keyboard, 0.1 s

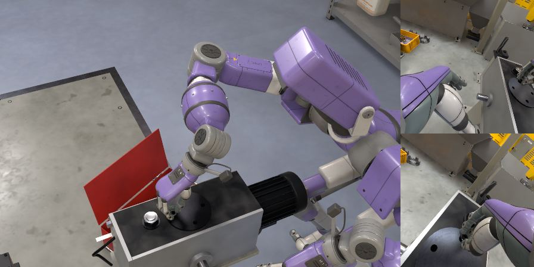R -21 1049 761, 1 100 0, -90 1 -44, 0, tips 13 37 124, 25 59 126, 6 45 121, -10 43 55. L 223 1014 628, -38 66 64, 68 -27 68, 96, tips 15 12 123, 21 -106 124, 4 -106 125, -13 -107 122. Camera 1690, 3 71 70, 100 -4 0

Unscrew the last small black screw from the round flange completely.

R> q11 index 1 2 1
